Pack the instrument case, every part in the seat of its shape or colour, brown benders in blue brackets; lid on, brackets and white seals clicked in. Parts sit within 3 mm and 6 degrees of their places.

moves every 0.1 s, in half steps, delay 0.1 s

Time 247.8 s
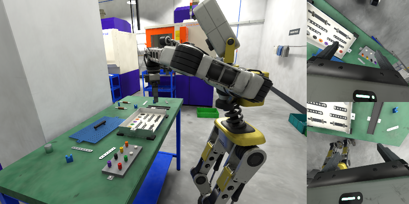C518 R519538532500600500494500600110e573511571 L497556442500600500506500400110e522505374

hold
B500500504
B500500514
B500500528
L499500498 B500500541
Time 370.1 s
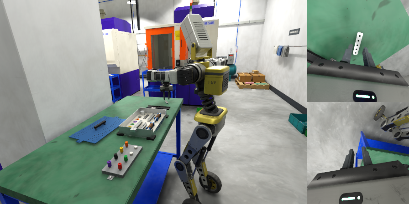C518 R587582635500600500508500400024e657533622 L524609600500600500599500514032e495541535

hold
hold
hold
L498514501
L498530501
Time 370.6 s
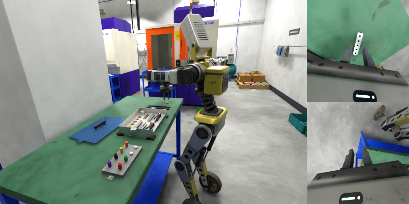C518 R587582635500600500508500400024e657533622 L524609600500600500599500514032e495542535

L500532500
L500524500
L499514498
L499506498
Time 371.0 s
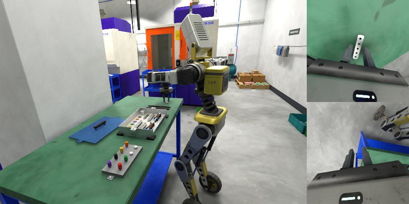C518 R587582635500600500508500400024e657533622 L524615600500600500599500514032e496545535

hold
L500500500500500500469
hold
hold
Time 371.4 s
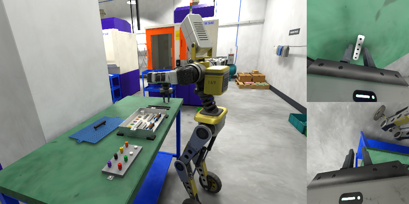C518 R587582635500600500508500400024e657533622 L524615600500600500599500514027e496545535

hold
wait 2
L498472499500492500500
L496444493500480500500
L486424471500462500500e464452474
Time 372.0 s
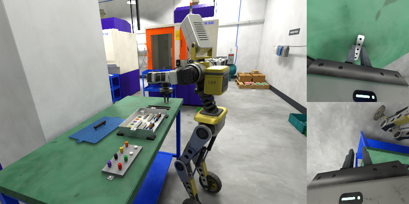C518 R587582635500600500508500400024e657533622 L524613600500600500599500516016e495544535

L473418447500446500500
L461432425500434500500
L455454410499428498500
L454478407498424499500
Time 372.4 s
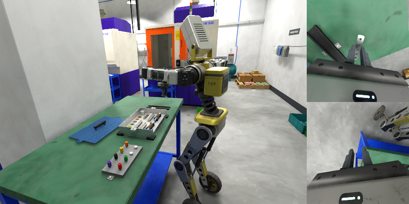C518 R587582635500600500508500400024e657535622 L518597589499600501585500552016e485534525

L454492407498422499500e451486418
L455500409498422501500e455484410
L456500412500422500500
L458502414499422498500
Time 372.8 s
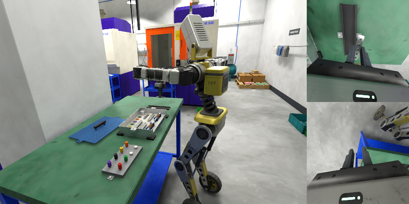C518 R587582635500600500508500400024e657534622 L508594569500600501543499590016e473531506

L458502414498420499500
L456502414498420499500
L456500414498422501500e491496403
L455500410500424500500e499494395
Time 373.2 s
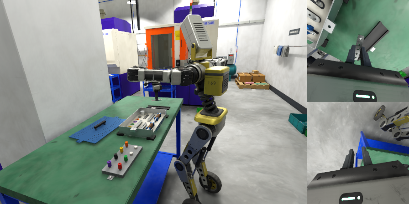C518 R587582635500600500508500400024e657534622 L499594550500600501484499599016e467531485

L454500407500424500500
L451502403500424500500
L451508401498426499500
L453522403498432499500
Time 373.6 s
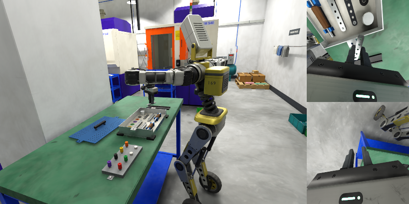C518 R587582635500600500508500400024e657534622 L489594530500600501432499573016e469531460

L458536412498444501500
L472544441500462500500
L486544473500478500500
L495528491498490501500
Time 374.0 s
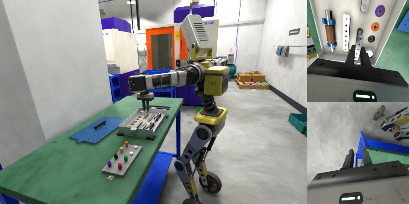C518 R587582635500600500508500400024e657534622 L480601512500600501408500538016e477536440

hold
hold
hold
L500504500500500500500
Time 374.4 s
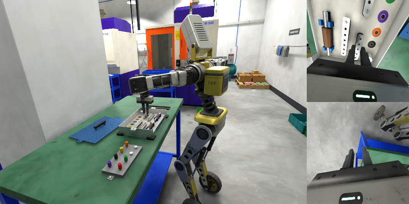C518 R587582635500600500508500400024e657534622 L480605510500600500406500534016e477537440

L500508500
L500510500
L501510502
L501512502
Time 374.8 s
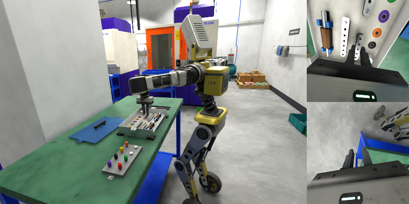C518 R587582635500600500508500400024e657534622 L480607510500600500406500534016e477537440

L500512500
L500508500
L500504500
L500502500
